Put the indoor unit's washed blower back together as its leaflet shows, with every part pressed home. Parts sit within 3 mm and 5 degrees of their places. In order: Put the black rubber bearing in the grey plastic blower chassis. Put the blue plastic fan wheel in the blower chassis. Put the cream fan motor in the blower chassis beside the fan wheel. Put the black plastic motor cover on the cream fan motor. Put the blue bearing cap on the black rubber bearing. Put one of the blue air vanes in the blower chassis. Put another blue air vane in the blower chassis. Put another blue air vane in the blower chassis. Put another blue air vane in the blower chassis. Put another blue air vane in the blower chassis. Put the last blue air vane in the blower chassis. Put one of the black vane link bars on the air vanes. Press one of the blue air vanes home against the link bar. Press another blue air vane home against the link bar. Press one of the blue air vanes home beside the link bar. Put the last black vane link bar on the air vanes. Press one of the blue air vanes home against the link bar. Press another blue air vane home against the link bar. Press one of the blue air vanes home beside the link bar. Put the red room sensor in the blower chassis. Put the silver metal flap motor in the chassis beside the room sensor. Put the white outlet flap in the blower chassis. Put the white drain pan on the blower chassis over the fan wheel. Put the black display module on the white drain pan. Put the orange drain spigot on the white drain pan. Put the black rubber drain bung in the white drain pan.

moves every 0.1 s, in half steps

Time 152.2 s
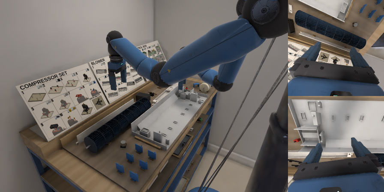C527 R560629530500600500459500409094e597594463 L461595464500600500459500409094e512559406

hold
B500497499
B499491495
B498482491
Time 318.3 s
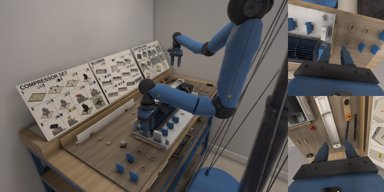C527 R563619614500600500422500563051e604569546 L496639424501600501442501418034e572595404

L450500447
L450502447
L450504447
L449504448
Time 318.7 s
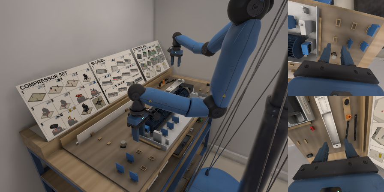C527 R563619614500600500422500563051e604569546 L485639412500600501442501418034e564594405

L451506449
L460524455
L469544463
L480558475
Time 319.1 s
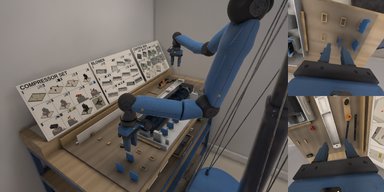C527 R563619614500600500422500563051e604569546 L477645403501600500442501419034e556593404

L490564485
L497556492
L498542497
L499522498
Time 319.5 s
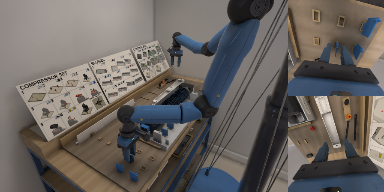C527 R563619614500600500422500563051e604569546 L475657401500600500442500418034e555593403

hold
hold
L500500500500500500466
L498502501
L497500502
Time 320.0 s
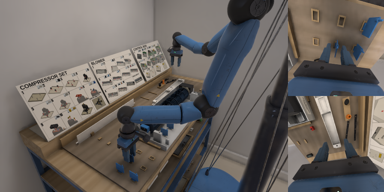C527 R563619614500600500422500563051e604569546 L475658401500600500442500418034e554593403

hold
hold
hold
hold
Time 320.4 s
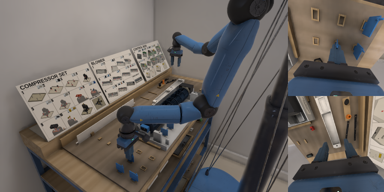C527 R563619614500600500422500563051e604569546 L475658401500600500442500418002e554593403

L502500499
hold
hold
L500482500
L500462500
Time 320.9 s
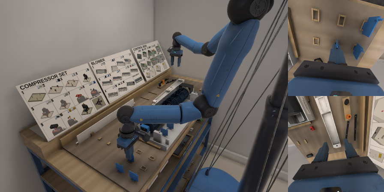C527 R563619614500600500422500563051e604569546 L475656401500600500442500418002e554593403

L508446501
L519436506
L529438514
L538446519
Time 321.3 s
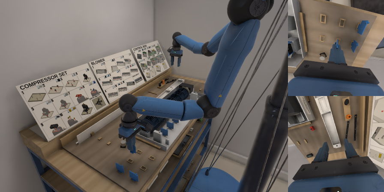C527 R563619613500600500422500563051e604569546 L478643403500600500442500419002e558594404

L546462531
L553478541
L555488547
L555490549
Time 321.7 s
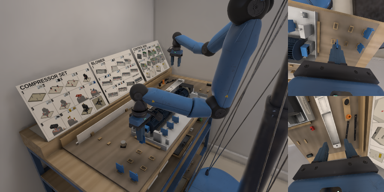C527 R563619614500600500422500563051e604569546 L488638410500600500442500418002e568595404

L552490549
L554490548
L556490551
L557490553
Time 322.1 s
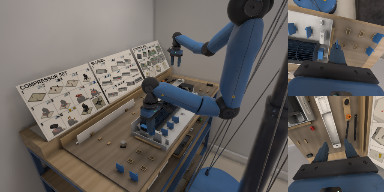C527 R563619614500600500422500563051e604569546 L502635422500600500442500418002e577595403

L554492552
L553496553
L548500557
L544502559
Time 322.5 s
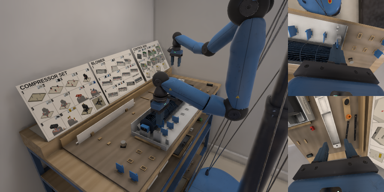C527 R563619614500600500422500563051e604569546 L513634434500600500442499418002e582595400

L544504562
L544504562
L544504562
L542504563
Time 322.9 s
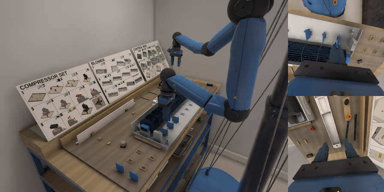C527 R563619614500600500422500563051e604569546 L523635448500600499442499418002e582595398

L541504564
L541504564
L542504563
L546504561
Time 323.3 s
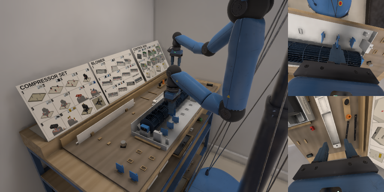C527 R563619614500600500422500563051e604569546 L531636460500600499442499418002e578595399

L544502562
L541502561
L542502563
L544502562
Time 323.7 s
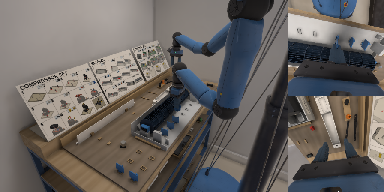C527 R563619614500600500422500563051e604569546 L542636475500600500442500418002e574595404

L544502562
L543506560
L538520557
L534534552
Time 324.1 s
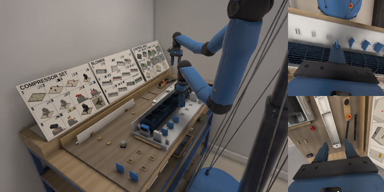C527 R563619614500600500422500563051e604569546 L551639489500600500442500418002e572595413

L526544540
L517548527
L506546513
L501542504
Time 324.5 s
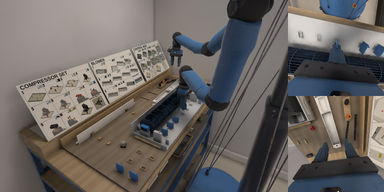C527 R563619614500600500422500563051e604569546 L556649495500600500442500418002e572594417

L498534501
L499526498
L500512500
L502504499
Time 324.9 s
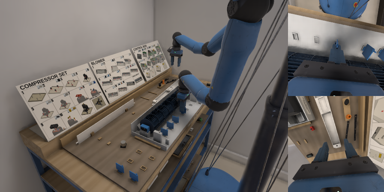C527 R563619614500600500422500563051e604569546 L555655495500600500442500418002e572594417

hold
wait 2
L500500500
L500502500
L500504500
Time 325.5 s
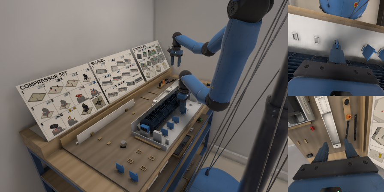C527 R563619614500600500422500563051e604569546 L555655495500600500442500418002e572594417

L500504500
L500504500
L500504500
L499506498
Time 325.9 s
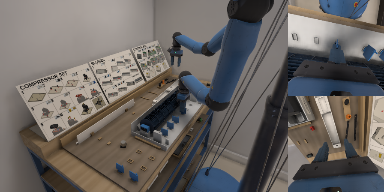C527 R563619614500600500422500563051e604569546 L556656495500600500442500418002e572594417

L499508498
L500506500
L500508500
L500510500
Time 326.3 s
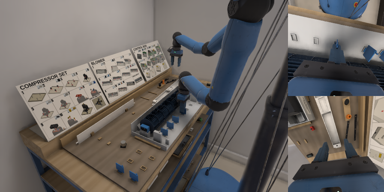C527 R563619613500600500422500563051e604569546 L556657495500600500442500418002e572594417

L498500501
hold
hold
hold
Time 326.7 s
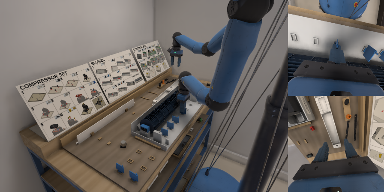C527 R563619614500600500422500563051e604569546 L556657495500600500442500419002e572594417

hold
hold
L498500501500500500532
hold
hold
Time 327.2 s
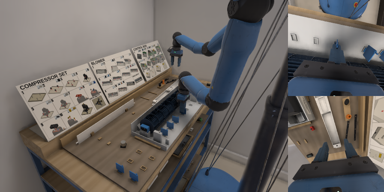C527 R563619614500600500422500563051e604569546 L556657495500600500442500418004e572594417

hold
hold
hold
hold
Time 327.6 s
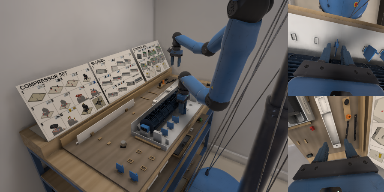C527 R563619614500600500422500563051e604569546 L555657495500600500442500418034e572594417

L500488497
L498470497
L495452493
L494440487
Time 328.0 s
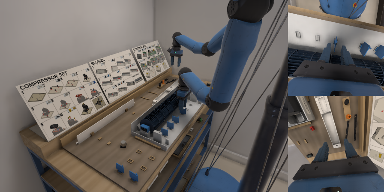C527 R563619614500600500422500563051e604569546 L555649494500600500442500419034e572594416

L484442474501500502500
L473454458
L465472447
L457488440
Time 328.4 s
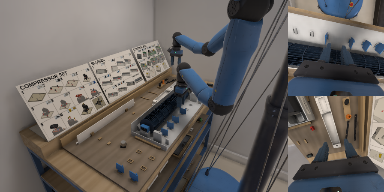C527 R563619614500600500422500563051e604569546 L549640486500600501442501419034e573595410

L453494438
L452496439
L454496439
L460496440498500501500
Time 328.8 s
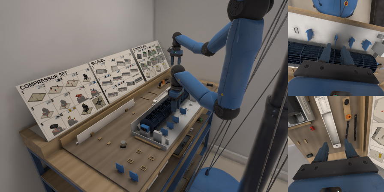C527 R563619614500600500422500563051e604569546 L538639471500600501442501419034e575595402

L462498439
L461498435
L458496434
L458496437
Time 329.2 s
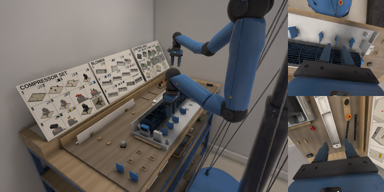C527 R563619614500600500422500563051e604569546 L529638457500600501442501419034e580595397

L460498437
L462496436
L462496436
L462496439
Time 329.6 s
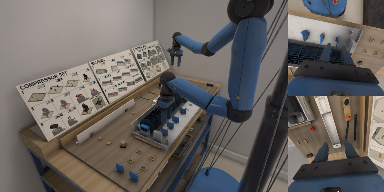C527 R563619614500600500422500563051e604569546 L520638443500600501442501419034e584594397

L460496437
L458498437
L458502437
L459502436
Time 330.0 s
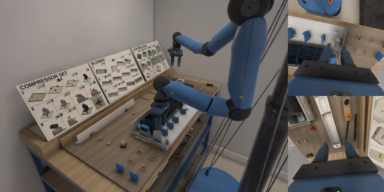C527 R563619614500600500422500563051e604569546 L512638429500600501442501419034e585594400

L461502435
L461502435
L458504437
L454504439
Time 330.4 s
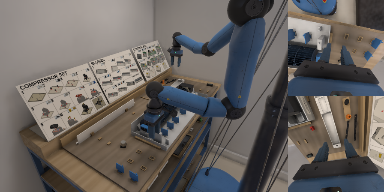C527 R563619614500600500422500563051e604569546 L504638416500600501442501419034e581595403

L456504438
L459504436
L461502435
L464500435
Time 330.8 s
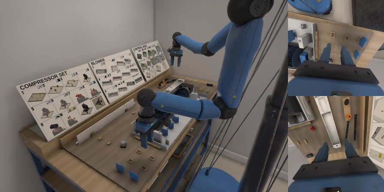C527 R563619614500600500422500563051e604569546 L495639402500600501442501419034e574595404

L464498435
L464498435
L462500436
L462504439
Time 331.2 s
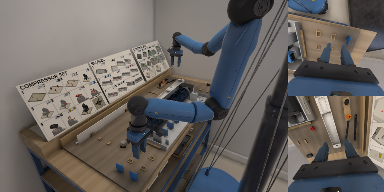C527 R563619614500600500422500563051e604569546 L486639386500600501442501419034e564594402

L465520447
L468540454
L477558467
L489568481
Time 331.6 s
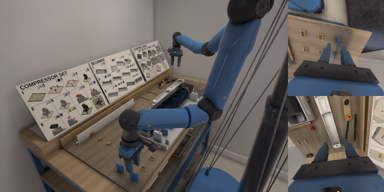C527 R563619613500600500422500563051e604569546 L480649377500600501442501419034e557593399

L497564492
L499548498
L500528500
L500510500
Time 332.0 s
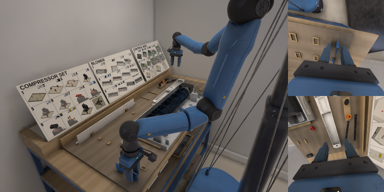C527 R563619614500600500422500563051e604569546 L480658376500600501442500419034e556593398

hold
hold
L500498500500500500466
L499498498
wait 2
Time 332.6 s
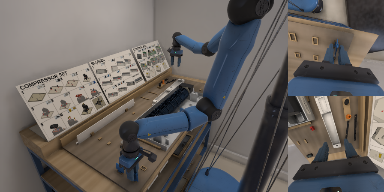C527 R563619614500600500422500563051e604569546 L479658376500600500442500419013e556593398

hold
hold
hold
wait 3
L499480498
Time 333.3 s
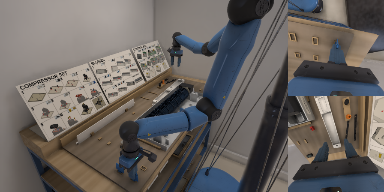C527 R563619614500600500422500563051e604569546 L479658376500600500442500419002e556593398

L500460500
L503444508
L504434517
L509434526
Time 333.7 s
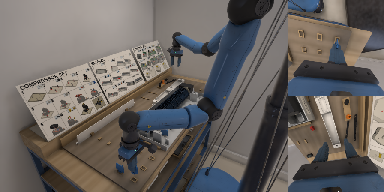C527 R563619613500600500422500563051e604569546 L480647378499600500442500419002e557593399

L515444536
L526462547
L536480558
L541488564
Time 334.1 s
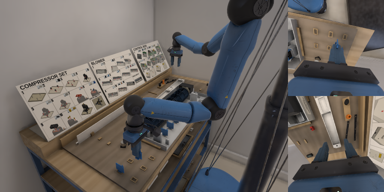C527 R563619614500600500422500563051e604569546 L485638388499600500442500419002e562594402

L543488568
L540490567
L539492565
L540494563
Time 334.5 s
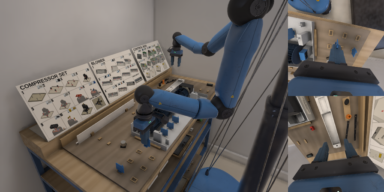C527 R563619614500600500422500563051e604569546 L494635403499600500442500419002e572595404

L540496560
L540494560
L541492561
L540492563
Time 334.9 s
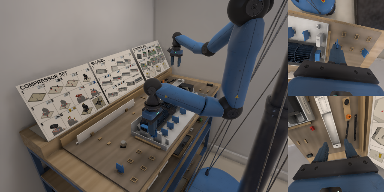C527 R563619614500600500422500563051e604569546 L503634417499600500442500419002e579595403

L538492564
L541496564
L542500566
L541502564
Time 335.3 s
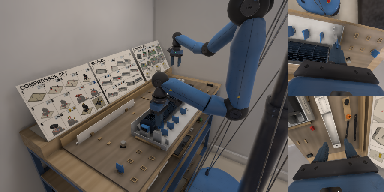C527 R563619614500600500422500563051e604569546 L512633431499600500442499419002e583595400

L540502563
L541504561
L541504561
L541500561
